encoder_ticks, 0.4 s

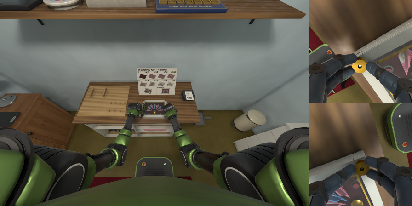R joints -16 7 78 -23 -53 -140, 562 -123 868, -5 1 -100, -96 27 5, 14, tips 0 -16 145, 12 15 146, -12 16 146. L joints -9 8 77 21 -52 143, 564 117 868, -4 3 -100, 79 -61 -5, 15, tips 0 17 145, 12 -14 145, -12 -16 146. Torso joints 794. Base. Head 0 57. Camera 129 -1 1786, 53 0 -85, 0 -100 0
1871,2132,2930,1787,1440,451,14,0,-16,145,12,15,146,-12,16,146,1943,2135,2926,2289,1452,3673,15,0,17,145,12,-14,145,-12,-16,146,794,0,0,2048,2047,2701

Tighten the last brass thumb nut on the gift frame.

1831,2229,2802,1620,1080,1114,0,0,-5,141,12,8,144,-12,8,143,1985,2229,2800,2474,1094,2999,0,0,6,141,12,-8,143,-12,-8,143,794,0,0,2048,2048,2700
